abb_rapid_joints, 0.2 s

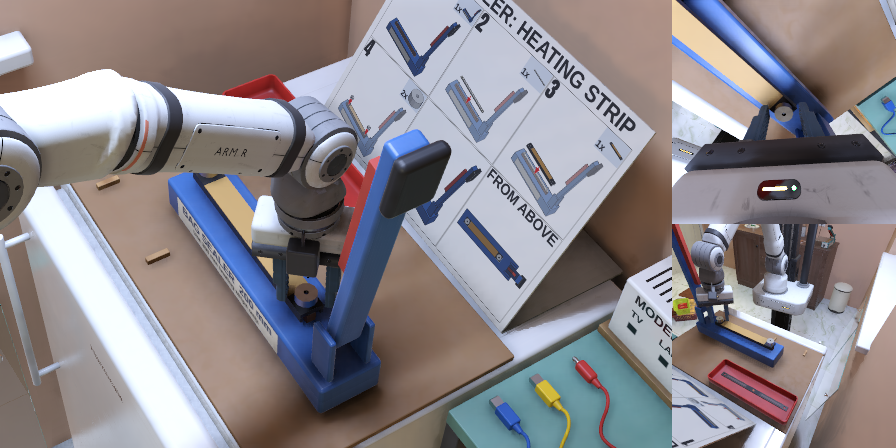R joints 2 24 100 -2 56 139, 582 -28 101, 0 -3 -100, 65 -76 2, 42. Torso joints 430. Base. Camera 73 -575 1077, 46 46 -76, 75 -66 6
MoveAbsJ [2.3,23.8,100.5,-2.3,55.9,138.7], vmax, fine, tool0;
g_MoveTo 42.2;
Set_torso [430.1];
Set_base [0.0,0.0,0.0];

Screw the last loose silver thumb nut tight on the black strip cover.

MoveAbsJ [2.1,23.1,99.9,-2.3,57.2,138.8], vmax, fine, tool0;
Set_base [0.1,0.0,0.0];
